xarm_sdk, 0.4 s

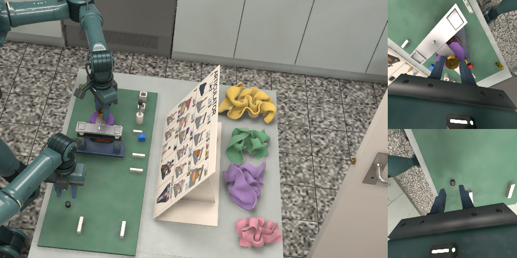R 391 -219 73, 0 0 -100, 100 1 0, 32. L 451 57 133, 1 -1 -100, -60 80 -1, 36. Base. Camera 672 -1226 1543, 4 66 -75, 99 6 10
right.set_servo_cartesian([391.2, -219.4, 72.8, 179.8, 0.2, 90.6])
right.set_gripper_position(249)
left.set_servo_cartesian([450.8, 57.2, 133.1, -179.4, -0.1, -143.0])
left.set_gripper_position(279)
base.move(0.0, 0.0, 0.0)

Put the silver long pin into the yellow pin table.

right.set_servo_cartesian([391.2, -219.2, 72.4, 179.8, 0.2, 90.6])
left.set_servo_cartesian([461.7, 66.2, 156.2, -179.4, -0.1, -140.4])
left.set_gripper_position(248)
base.move(-0.1, -0.2, 0.0)
